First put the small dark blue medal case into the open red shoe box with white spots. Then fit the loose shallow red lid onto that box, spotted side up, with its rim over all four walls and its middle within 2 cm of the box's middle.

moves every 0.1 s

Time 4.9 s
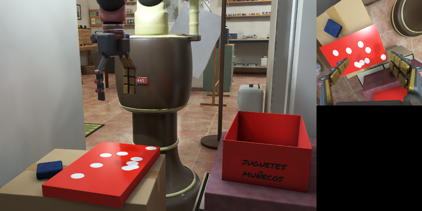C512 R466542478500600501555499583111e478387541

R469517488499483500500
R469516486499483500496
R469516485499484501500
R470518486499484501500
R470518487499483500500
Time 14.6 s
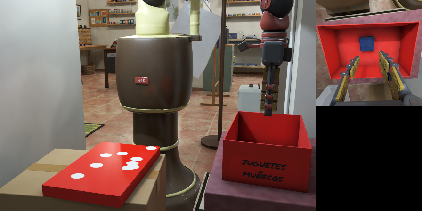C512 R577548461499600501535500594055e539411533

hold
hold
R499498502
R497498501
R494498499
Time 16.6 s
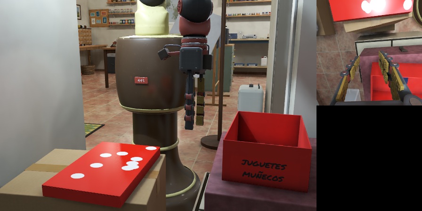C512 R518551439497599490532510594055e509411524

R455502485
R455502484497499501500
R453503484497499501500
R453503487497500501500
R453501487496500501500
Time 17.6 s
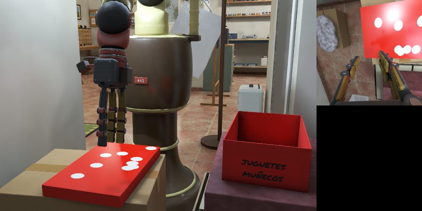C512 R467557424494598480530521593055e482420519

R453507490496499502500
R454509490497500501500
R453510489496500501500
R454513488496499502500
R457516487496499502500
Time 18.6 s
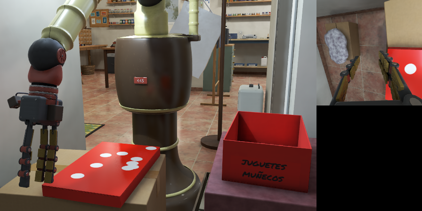C512 R428577412491596472527529592055e461451517

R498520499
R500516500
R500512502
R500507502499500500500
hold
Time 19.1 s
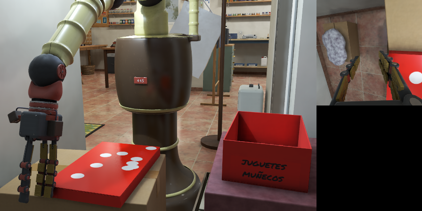C512 R428584411491595471527530592055e461461517

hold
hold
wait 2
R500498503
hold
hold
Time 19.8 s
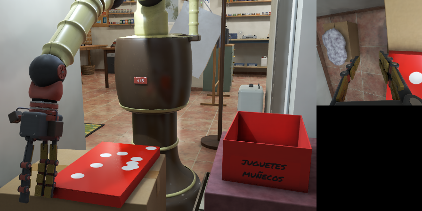C512 R428584411491595471527530591055e461461517

hold
R501498504
R502498506
R503497508
R503496509
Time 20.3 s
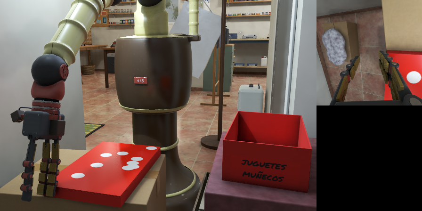C512 R429584413491595471527531591055e461458517

R503498511
R503498511
R503498511
R502499511
R502498510
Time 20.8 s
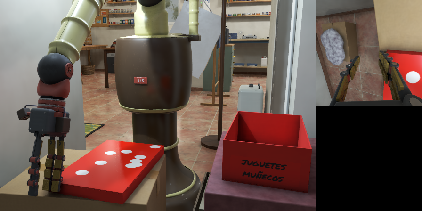C512 R430584419491595471527531591055e461452518

R503499511
R503498510
R504498511
R502498509
R501498507
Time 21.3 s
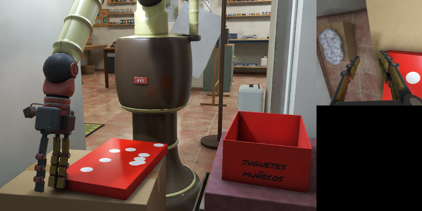C512 R432584423491595471527531591055e461447519

hold
hold
hold
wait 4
R500497501
R500492501e499502498
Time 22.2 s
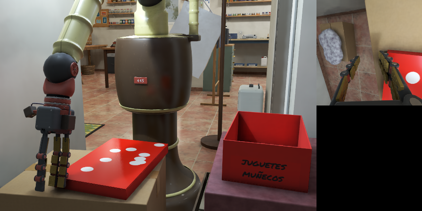C512 R432584424491595471527530592055e461446519

R500485501e499495498
R499477500e499489499
R499473501e500485499
R499472501e500484499
R500475501e500487499
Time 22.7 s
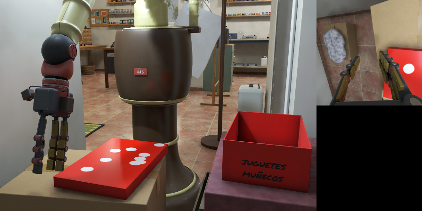C512 R432572423491595471527531591055e461435519

R500480502e500491499
R500481501e500492499
R500482500e499493498
R500482501e499493498
R500483501e499493498
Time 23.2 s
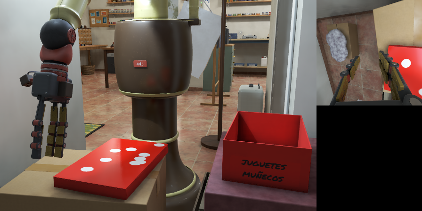C512 R432563423491595471527530591055e461426519

R500483502e499493498
R500481501e499492499
R499482501e499493499
R499483501e499495499
R500486502e499498499
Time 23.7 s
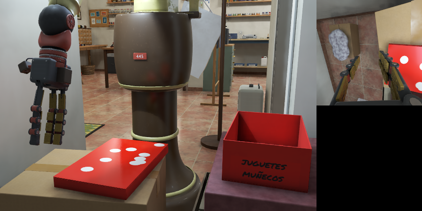C512 R432555423491595471527530591055e461418519

R500489501e499500499
R500490501e499501498
R500490501e499501499
R500490501e499501499
R500491502e499502499
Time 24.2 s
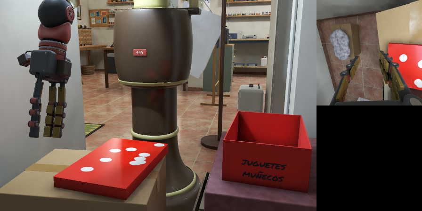C512 R432551423491595471527530592055e461413519

R499491501e499503499
Re499505499
hold
R500498502
hold
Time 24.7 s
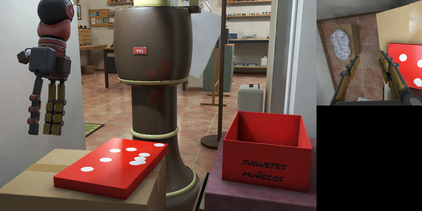C512 R432549423491595471527530591055e461411519

hold
R501497504498500500500
R502498508497500501500
R503498514496500501500
R504499517495500501500
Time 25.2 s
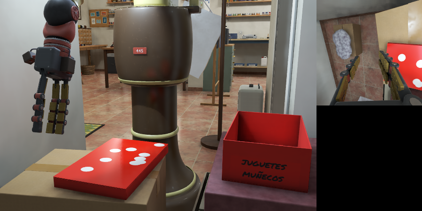C512 R433549427490594466526535590055e462408520

R504500520494500502500
R506501523493500502500
R508501527491500503500
R509501530489500503500
R511502535488500503500
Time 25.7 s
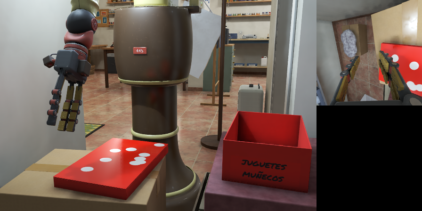C512 R437550440485586451524551583055e463399525

R511503539487500504500
R511504541486500504500
R510505540486500504500
R510506539486500504500
R510506539486500504500
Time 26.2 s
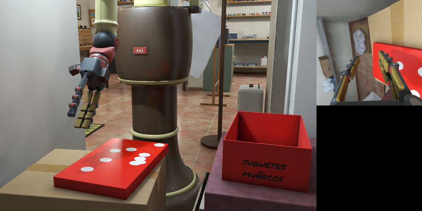C512 R443553461479570431519572567055e465401530

R511507540486500504500
R511507540486500504500
R511507540486498503500
R511506539486495503500
R512507539487493502500
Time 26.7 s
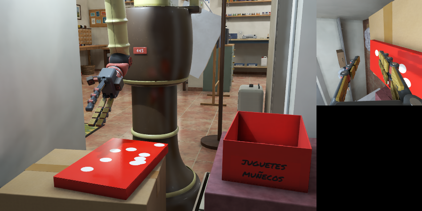C512 R450557482479550416512587548055e464416535

R511508540488492501500
R510510540489491501500
R509511540489490501500
R509513540489490501500e472545535
R509514540488490501500
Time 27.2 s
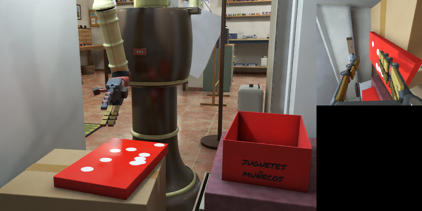C512 R456563502493532405504595531055e452436548

R508516538488490501500
R506516533488490501500
R503522529489489501500
R499526526489489500500
R496529522491490499500
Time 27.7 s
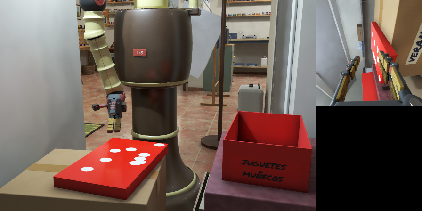C512 R458574518511510401499599510055e436462572

R494530517493491499500
R494528510495492500500
R496525505496493500500
R498521501498494500500
R498517501499496500500
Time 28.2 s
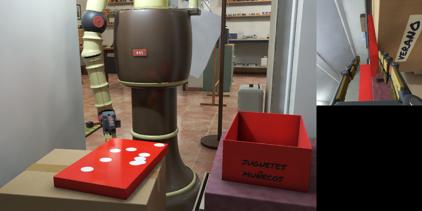C512 R456587522524501403500600501055e433482586

R498512501499497500500e506514507
R499508501
hold
R501500500501500501500
hold
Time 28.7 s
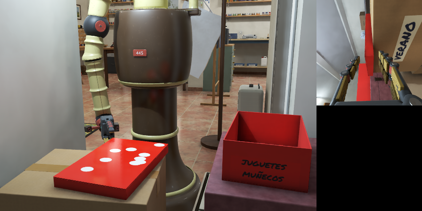C512 R455591522527500404500600500055e435486588

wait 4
R501499500
hold
hold
hold
R502499497
R503499494
R504499489
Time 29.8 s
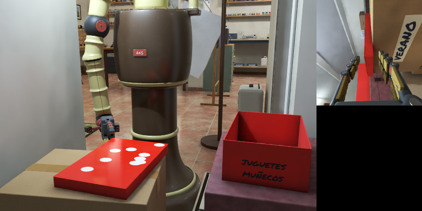C512 R456591520527501404500600501055e435486587

R504499485
R505499484
R505499485
R505498486
R505498486
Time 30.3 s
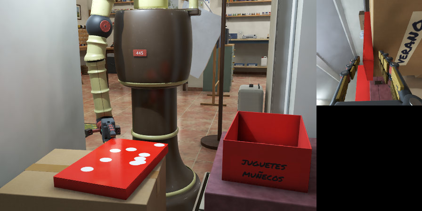C512 R458591512527501404500600501055e440486580

R505498488
R504498491
hold
hold
hold
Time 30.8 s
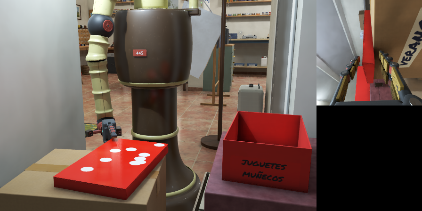C512 R459591508527501404500600501055e442486576

R500499500500500500461
hold
hold
R501498501
hold
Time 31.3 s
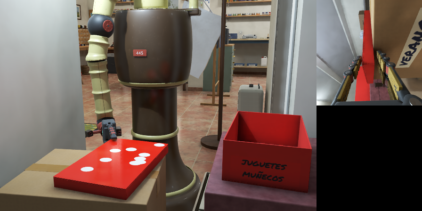C512 R459591508527501404500600501039e442486576

hold
hold
hold
R501500500500500500500
hold
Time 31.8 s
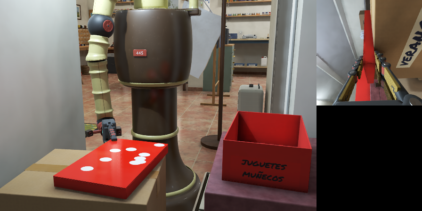C512 R459591508527500404500600500029e442487576

hold
hold
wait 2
R501497500
R501494500
R502490500
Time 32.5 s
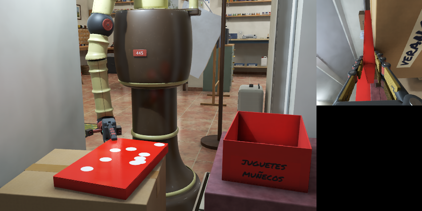C512 R459590508526501404500600501029e442485576

R503487500
R503486500
R502486499
R502488499
R501491500
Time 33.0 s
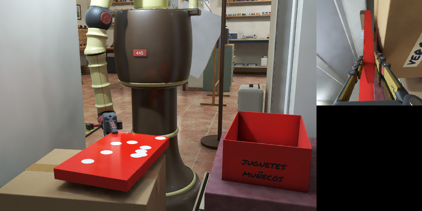C512 R461584507526501404500600501029e440479573

hold
R500497500
hold
hold
R501496500
R502493499
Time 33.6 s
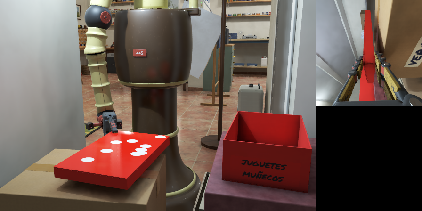C512 R461583507526501404500600501029e440478573

R503489497
R504487495
R505483492
R507481492
R508478490
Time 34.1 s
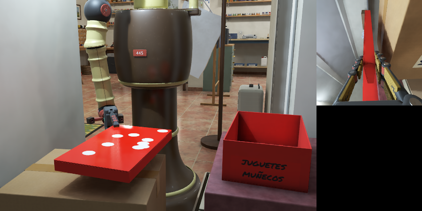C512 R463576504526501404500600501029e441471568

R510475488
R513472487
R516470487
R519470489
R521472492
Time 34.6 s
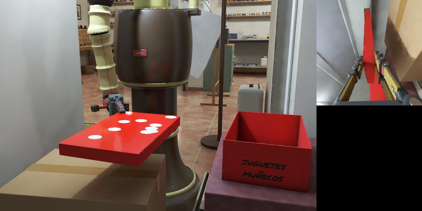C512 R470562497526502403499600502029e447457558

R522473494
R524474494
R526476494499499499500
R527477494
R527478494
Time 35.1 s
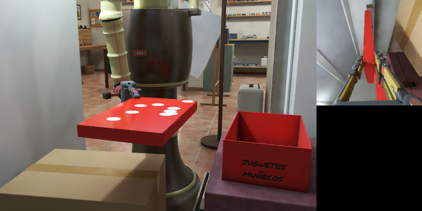C512 R483549493526502404500600502029e460445549

R528479493500500500500
R529481493
R530483493500500499500
R531485493
R532486493
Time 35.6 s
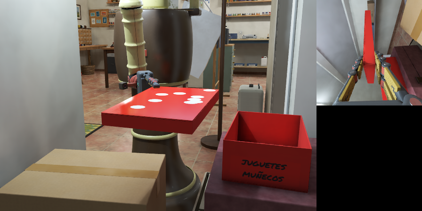C512 R499541488526503403500600503029e479435542

R532489493500499499500
R533491493
R533493495501500499500
R534495498
R535495500501500500500
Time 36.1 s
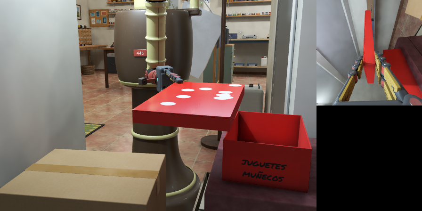C512 R517537485526504403502600505029e500430541

R534496502502500499500
R533496505
R534496507501499499500
R534497508501499499500
R533497509502500499500
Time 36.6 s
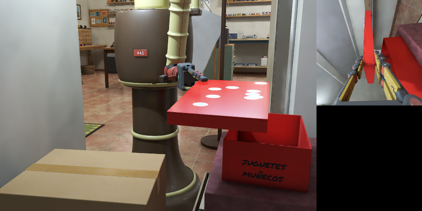C512 R536536487526507404503600508029e522427545

R533497510
R533497511501500499500
R533499512502500499500
R532500513
R528502513501499499500
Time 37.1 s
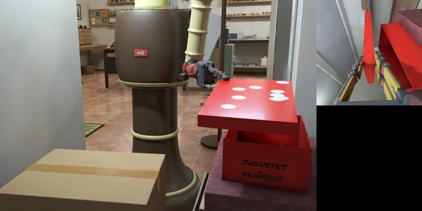C512 R554536492525510404504599512029e541425554

R524503514502499499500
R520503512
R517503511501500500500
R514503511
R511502510501500499500
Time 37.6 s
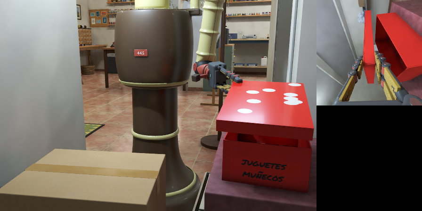C512 R565539498525513404505599515029e551426562

R507502507
R505501505
R502500503
hold
hold
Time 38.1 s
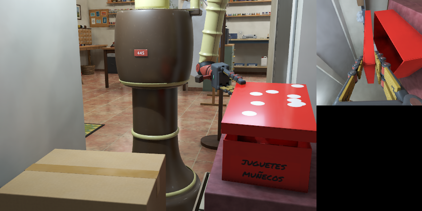C512 R567540500526514404505599516029e553426564

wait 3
R499497501
hold
hold
R499498501499501500500
hold
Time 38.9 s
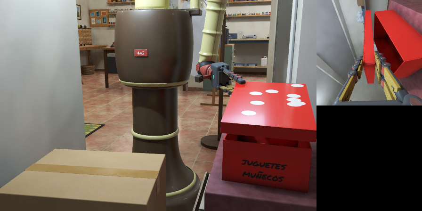C512 R567540500525514404505599515029e554426564

R500499501
R500500501
R501502501
R501504501
R501505502
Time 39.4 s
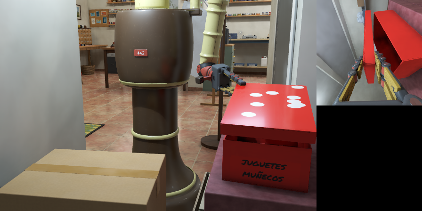C512 R568542500525513404505599515029e554428564

R500505502
R500504501
R500503500
R500502501
hold
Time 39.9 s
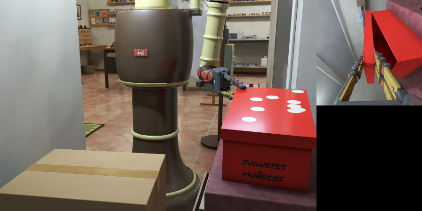C512 R568545500525513404505599515029e554431565

R499498501
R499497501499501499500
hold
hold
hold
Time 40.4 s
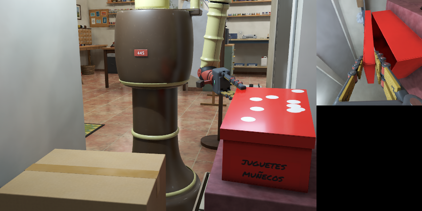C512 R568545501524513404506599515029e555431565

R499499501
R499501502500499500500
R499502502
R499503502
R499503502
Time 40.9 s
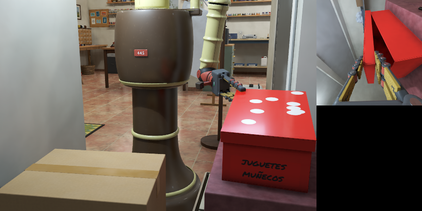C512 R568547501525513404506599515029e554433565

R499504502
R500504501
R500504501
R499504502
R499504503
